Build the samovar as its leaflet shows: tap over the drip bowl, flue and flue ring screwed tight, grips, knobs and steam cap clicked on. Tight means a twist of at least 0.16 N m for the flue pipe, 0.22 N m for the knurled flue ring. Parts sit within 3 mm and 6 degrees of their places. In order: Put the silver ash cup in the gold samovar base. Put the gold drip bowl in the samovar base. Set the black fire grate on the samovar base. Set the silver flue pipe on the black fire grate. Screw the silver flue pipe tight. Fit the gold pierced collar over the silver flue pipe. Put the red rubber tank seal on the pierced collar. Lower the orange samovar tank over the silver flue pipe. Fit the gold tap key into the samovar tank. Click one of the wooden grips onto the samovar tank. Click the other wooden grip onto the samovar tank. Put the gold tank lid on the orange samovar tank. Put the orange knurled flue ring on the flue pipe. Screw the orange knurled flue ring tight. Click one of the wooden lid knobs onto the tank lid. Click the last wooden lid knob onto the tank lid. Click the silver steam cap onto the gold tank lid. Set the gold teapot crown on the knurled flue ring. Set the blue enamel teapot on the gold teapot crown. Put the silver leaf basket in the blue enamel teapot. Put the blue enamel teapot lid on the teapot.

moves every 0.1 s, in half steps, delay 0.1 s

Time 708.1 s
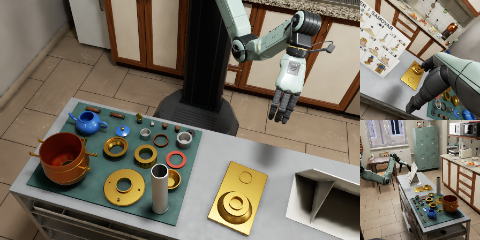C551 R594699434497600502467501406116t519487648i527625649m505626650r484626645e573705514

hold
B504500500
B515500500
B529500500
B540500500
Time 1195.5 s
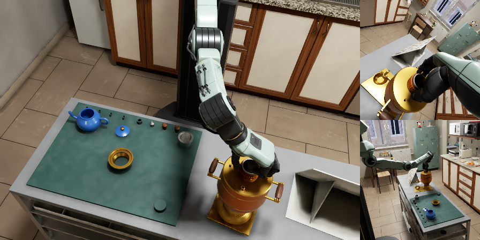C551 R555701373499600496598500479055t520519649i531592650m508593650r487549578e526660459

Rt501512498i499492499m500492498r500500497
Rr500500497
Rr500500497
Rr500501497
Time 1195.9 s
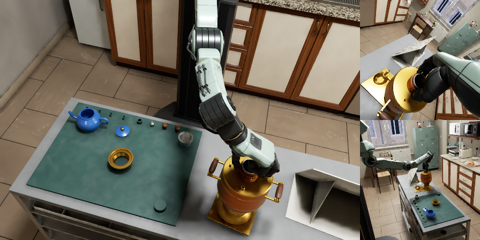C551 R555701373499600496598500479054t520520649i531592650m508592650r487549574e526660459

R497500501500506500500r500501497
R498500499500514500500
R498500499500526500500r500501497
R498500499500542500500
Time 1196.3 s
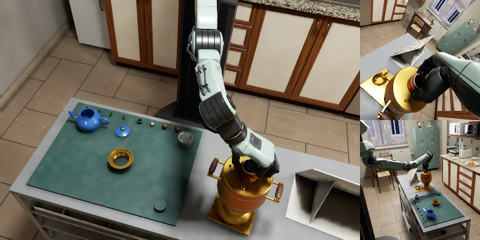C551 R555701373499600496596500474054t520520648i531592650m508592650r487550570e526663460

R498500499500550500500
R500500500500552500500t500512499r499501499
R500500500500552500500
R500500500500552500500
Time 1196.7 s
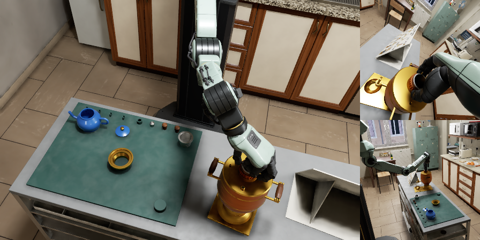C551 R555701373498600497581500442054t520519648i531592650m508592650r487551568e527676466

R500500500500552500500
R500500500500552500500
R497500501500552500500
R497500501499552502500
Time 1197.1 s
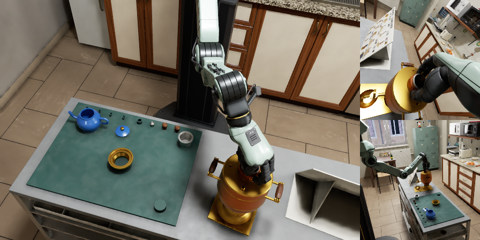C551 R556701374497600499547500412054t520519649i531591650m508592650r486551568e533686473

R497500501499552502500
R497500501500552500500
R497500501500552500500
R497500501499552502500
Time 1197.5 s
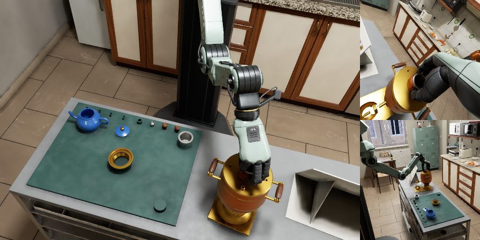C551 R556701374497600500508500400054t520519649i531591650m508592650r486551568e539688475

R497500501501552503500
R497500501502550501500
R499500502499550502500
R499500502499552502500
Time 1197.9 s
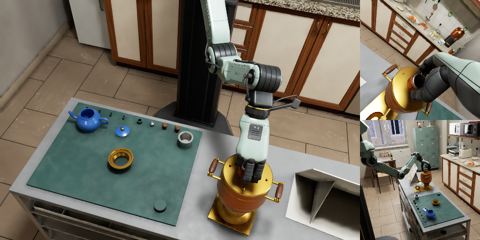C551 R557701374497600502473501404054t520519649i531591650m508592650r486551568e543687475

R499498502499552502500
R501498503499552502500t498513498i499494499m500493499
R499498502502552501500
R499498502502552501500
